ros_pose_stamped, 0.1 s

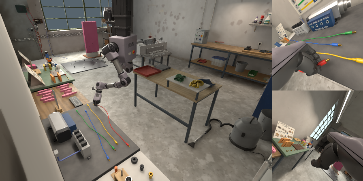R 538 -276 385, 66 -1 -75, 75 1 66, 37, tips 15 21 125, 23 73 125, 5 73 125, -11 40 66, -27 38 59. L 160 367 56, 6 2 -100, 32 -95 0, 8, tips 14 -33 124, 21 -57 125, 5 -56 125, -12 -42 56, -28 -39 52. Base. Camera -829 1405 989, 38 -79 -48, -90 -44 1
right_pose: {position: {x: 0.5382, y: -0.2755, z: 0.3851}, orientation: {x: 0.659, y: 0.665, z: 0.244, w: 0.252}}
right_gripper: {position: 0.0369}
right_thumb: {thumb_x: 0.0151, thumb_y: 0.0209, thumb_z: 0.1245}
right_index: {index_x: 0.0228, index_y: 0.0730, index_z: 0.1255}
right_middle: {middle_x: 0.0050, middle_y: 0.0727, middle_z: 0.1250}
right_ring: {ring_x: -0.0113, ring_y: 0.0400, ring_z: 0.0662}
right_little: {little_x: -0.0270, little_y: 0.0376, little_z: 0.0593}
left_pose: {position: {x: 0.1604, y: 0.3674, z: 0.0559}, orientation: {x: -0.987, y: -0.160, z: -0.030, w: 0.005}}
left_gripper: {position: 0.0081}
left_thumb: {thumb_x: 0.0138, thumb_y: -0.0333, thumb_z: 0.1242}
left_index: {index_x: 0.0213, index_y: -0.0572, index_z: 0.1253}
left_middle: {middle_x: 0.0050, middle_y: -0.0555, middle_z: 0.1246}
left_ring: {ring_x: -0.0117, ring_y: -0.0419, ring_z: 0.0560}
left_little: {little_x: -0.0275, little_y: -0.0392, little_z: 0.0519}
base: {forward: 0.0000, left: 0.0000, turn_left: 0.000}

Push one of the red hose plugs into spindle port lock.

right_pose: {position: {x: 0.5383, y: -0.2753, z: 0.3852}, orientation: {x: 0.659, y: 0.665, z: 0.244, w: 0.252}}
right_gripper: {position: 0.0375}
right_thumb: {thumb_x: 0.0146, thumb_y: 0.0204, thumb_z: 0.1246}
right_index: {index_x: 0.0224, index_y: 0.0732, index_z: 0.1255}
right_middle: {middle_x: 0.0050, middle_y: 0.0729, middle_z: 0.1251}
right_ring: {ring_x: -0.0113, ring_y: 0.0400, ring_z: 0.0665}
right_little: {little_x: -0.0270, little_y: 0.0376, little_z: 0.0586}
left_pose: {position: {x: 0.1505, y: 0.3660, z: 0.0604}, orientation: {x: -0.970, y: -0.241, z: -0.029, w: 0.009}}
left_gripper: {position: 0.0000}
left_thumb: {thumb_x: 0.0164, thumb_y: -0.0526, thumb_z: 0.1176}
left_index: {index_x: 0.0204, index_y: -0.0468, index_z: 0.1213}
left_middle: {middle_x: 0.0050, middle_y: -0.0477, middle_z: 0.1208}
left_ring: {ring_x: -0.0115, ring_y: -0.0419, ring_z: 0.0560}
left_little: {little_x: -0.0274, little_y: -0.0397, little_z: 0.0515}
base: {forward: -0.0001, left: 0.0001, turn_left: 0.000}
